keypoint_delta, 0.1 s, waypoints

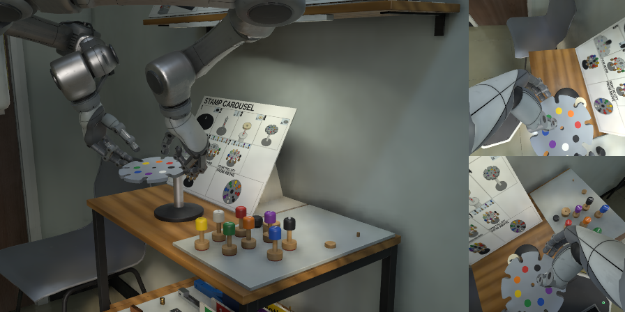R -131 263 1148, -45 67 59, 78 62 -10, 49, tips 13 18 134, 25 84 135, 7 84 135, -11 43 72. L -254 263 1211, 75 66 -5, 51 -62 -60, 49, tips 13 -18 134, 26 -84 136, 7 -84 135, -11 -43 72. Base. Camera 1238, 0 22 98, 100 1 0

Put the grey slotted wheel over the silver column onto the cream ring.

R511502539510505499486487505t500500500i500501500m499483496r500500500 L528502539495505511513487493t500500500i501500500m500517496r500500500 B500500500
